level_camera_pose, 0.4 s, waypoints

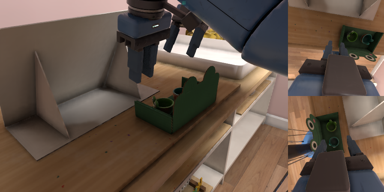R 92 164 594, -40 82 -40, -71 0 70, 68. L -12 164 424, -11 98 17, 71 -4 71, 26. Base. Camera 333, -2 46 89, 100 4 0
R523541398460582460429500570068 L497541356489598517571496571026 B500500500

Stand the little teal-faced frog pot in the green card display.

R522538399460582459429500570068
